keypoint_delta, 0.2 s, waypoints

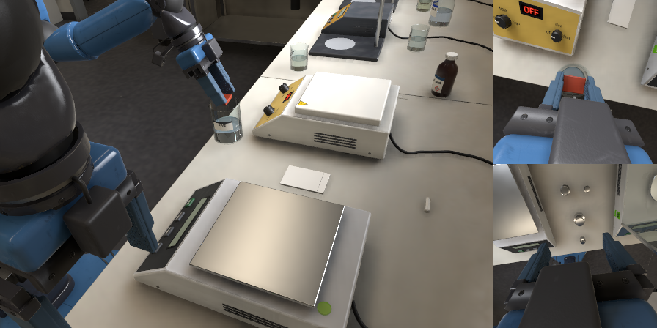R -144 274 174, 0 100 0, -39 0 -92, 94. L -83 399 720, 42 90 -14, -33 0 -94, 39. Camera 518, -5 64 76, 100 8 0

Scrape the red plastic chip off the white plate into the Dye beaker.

R500500500 L500500500487501462514500537
